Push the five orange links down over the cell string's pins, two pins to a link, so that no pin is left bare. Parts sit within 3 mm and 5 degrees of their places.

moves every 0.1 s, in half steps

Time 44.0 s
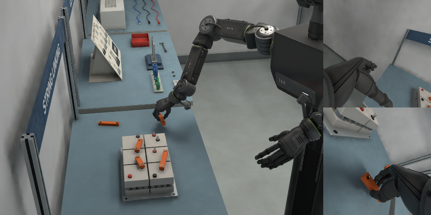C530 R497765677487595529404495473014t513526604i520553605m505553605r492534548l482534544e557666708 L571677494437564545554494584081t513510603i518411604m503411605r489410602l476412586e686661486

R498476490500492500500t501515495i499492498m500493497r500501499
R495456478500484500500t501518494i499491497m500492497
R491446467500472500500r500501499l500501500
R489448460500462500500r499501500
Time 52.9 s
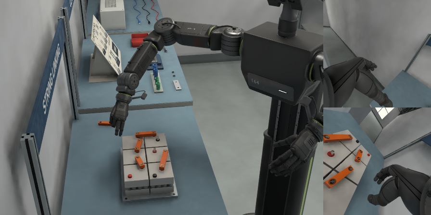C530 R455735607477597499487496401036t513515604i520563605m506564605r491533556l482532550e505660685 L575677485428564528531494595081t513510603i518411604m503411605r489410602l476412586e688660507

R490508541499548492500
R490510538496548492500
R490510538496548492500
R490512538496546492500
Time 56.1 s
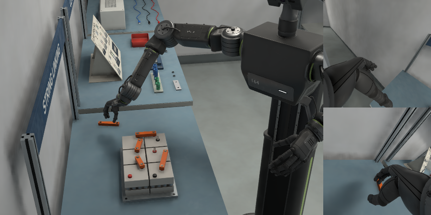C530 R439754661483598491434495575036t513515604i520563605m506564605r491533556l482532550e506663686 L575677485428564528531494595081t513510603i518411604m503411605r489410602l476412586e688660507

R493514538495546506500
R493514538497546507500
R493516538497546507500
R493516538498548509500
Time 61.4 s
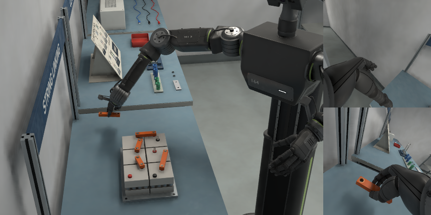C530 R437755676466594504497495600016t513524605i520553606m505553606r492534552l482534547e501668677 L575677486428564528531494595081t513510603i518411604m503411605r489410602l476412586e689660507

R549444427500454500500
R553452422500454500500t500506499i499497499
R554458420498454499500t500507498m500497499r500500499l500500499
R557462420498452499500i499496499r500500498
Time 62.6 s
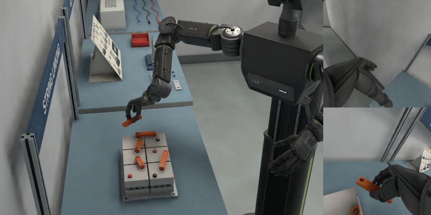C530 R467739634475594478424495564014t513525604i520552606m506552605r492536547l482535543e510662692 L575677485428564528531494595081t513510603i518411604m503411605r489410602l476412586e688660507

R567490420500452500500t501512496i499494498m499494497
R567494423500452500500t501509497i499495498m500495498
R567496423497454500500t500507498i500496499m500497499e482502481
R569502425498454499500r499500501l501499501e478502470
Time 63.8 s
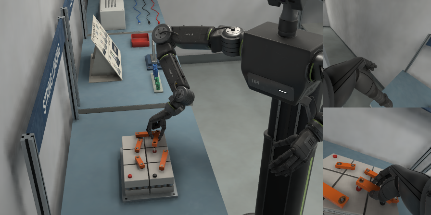C530 R491743608490594467401495516015t513524605i520552606m506552605r491535548l482535544e503665681 L575677485428564528531494595081t513510603i518411604m503411605r489410602l476412586e688660507

Rt500505498i500498499r500499502
Rt500504499m500498499r500499502l501499502
Rt501505499r500499502
R500500500t501510498i499496499m500496499r500500501
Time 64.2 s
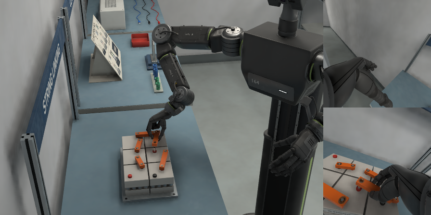C530 R491743608490594467401495516016t513524605i520552605m506553605r492534551l482533546e503665681 L575677485428564528531494595081t513510603i518411604m503411605r489410602l476412586e688660507

Rt502515496i499494499m499494498r500501499l500501499
Rt502515495i499493498m499493497r500501498
Rt501512497i499493498m499494498l500500498
Rt501508498i499495498m500495498r500501498l500500498
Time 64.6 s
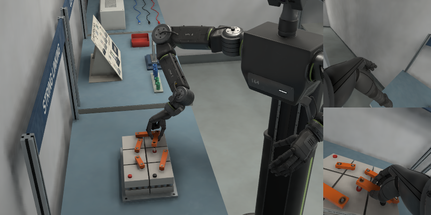C530 R491744607490594467401495516015t513525605i520552606m505552605r492535549l482534544e503665681 L575677485428564528531494595081t513510603i518411604m503411605r489410602l476412586e688660507

Rt501506499i499496499m500496499
R500500503t500505499i499497499m500498499l500501500
R502506501503500500500t500504499i500498500r500499502l500500502
R502514501t500504499r500499503
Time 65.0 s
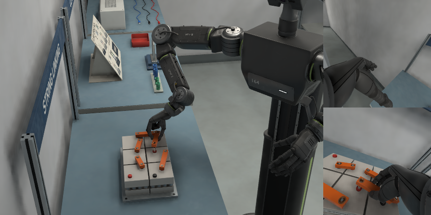C530 R491744607490594468401495516016t513524605i520553606m505553605r492535549l482534545e503665681 L575677485428564528531494595081t513510603i518411604m503411605r489410602l476412586e688660507

R502518501t500503499m500499499r500499503l501499503
R500518503m500499500r500499502
R502518501i499499499r500499502l500499502
R502518501t501504499i499498499
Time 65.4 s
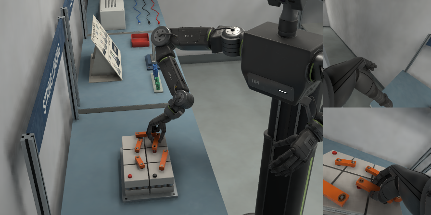C530 R491748607490594468401495515017t513524605i520553606m505553606r492534552l482533547e502667679 L575677485428564528531494595081t513510603i518411604m503411605r489410602l476412586e688660507

R502520501t501505499m500498499e498512496
R502520501t501509498i500496499m500496498r500500499
R502516501t501512497i499494499m500495498r500500498l501501498
R502510501500500500500t501513496i499494498m500495498
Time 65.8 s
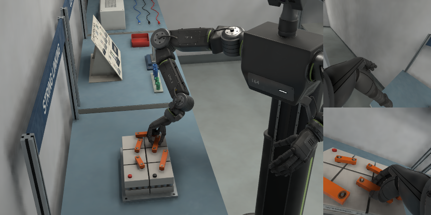C530 R491751607490594468401495516015t513525604i520552606m505552605r492534551l482533547e502669678 L575677485428564528531494595081t513510603i518411604m503411605r489410602l476412586e688660507

Rt501511497r500500498
Rt501510497r500500498l500500498
R500506503t500511497r500500498
Rt501514496i499492498m499493498r500501498l500500498
Rt501517495i499491497m499492497l500501499
Rt501513496i499493498m500494498
R500504503t500504499i499498499m500498499r500499500l500500501
Rt500499500i500501500m500501500r500499501
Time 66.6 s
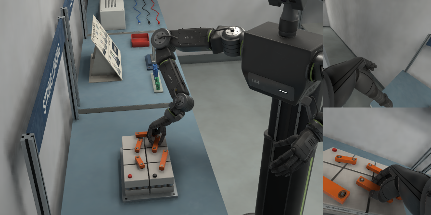C530 R491751607490594468401495515015t514525604i520553605m505552605r492535548l482534544e502669678 L576677485428564528531494595081t513510603i518411604m503411605r489410602l476412586e688660507

Rt500498500i500501500m500501500
R502500501t500498500i500502500m500502500
R502494501t500498500i500503500m500503500
R502488501t500495500i500506500m500506500r500500501
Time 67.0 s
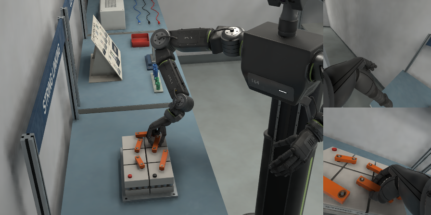C530 R491751607491594469401495515020t513523604i520555605m505555605r492534549l482534545e502669677 L575677485428564528531494595081t513510603i518411604m503411605r489410602l476412586e688660507

R502474501t499496500r500500502l500500501
R500458500t499499500i500502500m500502500r500499503l500500503
R496442499t499495500i500506500m500506500r500500504
R490430497t500489500i500511500m500511500l500500502
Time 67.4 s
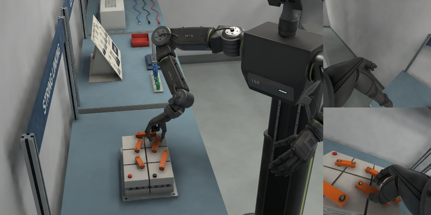C530 R491745607491594469401495516029t513519604i520560605m505560605r492533552l482534547e503667680 L575677485428564528531494595081t513510603i518411604m503411605r489410602l476412586e688660507

R481416492t500488500i500512500m500512500r500501503l500500501
R473406489t500491500r500500502l501499502
R472408487l501499502
R473420489
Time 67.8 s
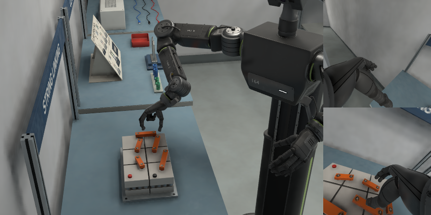C530 R486730605491595469401495516053t512507605i520572605m505572605r492534555l482533549e505662685 L575677485428564528531494595081t513510603i518411604m503411605r489410602l476412586e688660507

R482448493
R493474497
hold
hold
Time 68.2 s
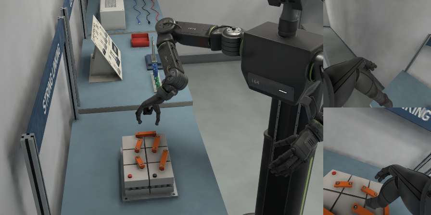C530 R484723604491595469401496516053t512506605i520572605m505572605r492534555l482533550e506661687 L575677485428564528531494595081t513510603i518411604m503411605r489410602l476412586e688660507

hold
hold
hold
hold
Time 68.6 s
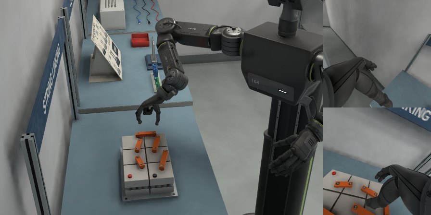C530 R484723604491594469401495515053t512506605i520572605m505572605r492534555l482533550e506661687 L575677485428564528531494595081t513510603i518411604m503411605r489410602l476412586e688660507

hold
hold
hold
hold
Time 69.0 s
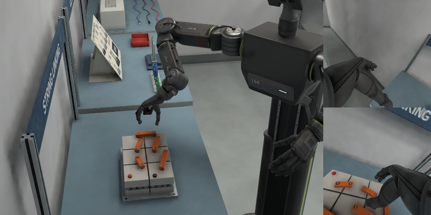C530 R484723604491594469401495515053t512506605i520572605m505572605r492534555l482533550e506661687 L575677485428564528531494595081t513510603i518411604m503411605r489410602l476412586e688660507

done
